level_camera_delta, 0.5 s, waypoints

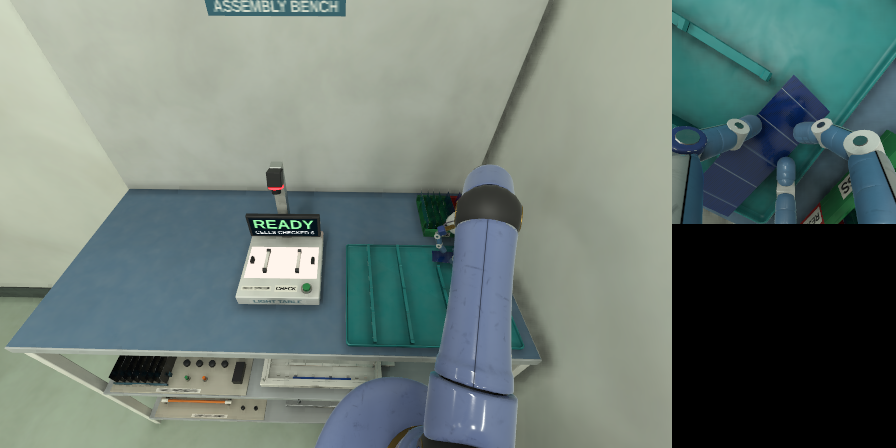R 341 708 573, -11 99 -12, 0 12 99, 36, tips 0 -31 146, 16 9 144, -23 16 145. Base. Head 0 46. Camera 738, 0 72 70, 100 0 0

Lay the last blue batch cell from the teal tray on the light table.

R500502498490511510485t500503499i500500500m503496499 B500500500
